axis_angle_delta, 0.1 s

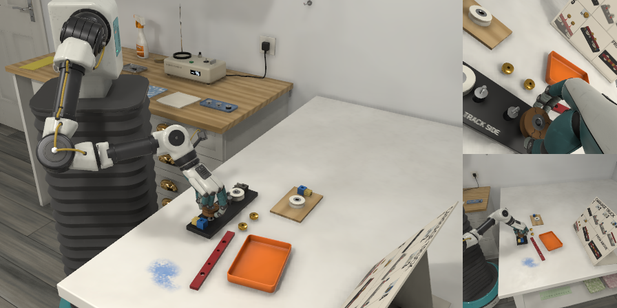R 359 -419 53, 0 0 -100, 81 -58 0, 41, tips 15 17 124, 24 72 125, 6 72 125, -10 42 56, -22 41 51. Base. Camera 364 -1542 825, 4 88 -47, 100 -4 1

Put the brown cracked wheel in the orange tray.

position: 0.3 -0.4 0.9; rotation: 0.15 0.06 0.99 0.2; gripper: 2.6; thumb: 0.2 2.2 -0.4; index: -0.1 -1.2 -0.2; middle: 0.0 -1.1 -0.3; ring: 0.0 0.0 0.1; little: 0.1 0.0 0.0
base: 0.0 0.0 0.0
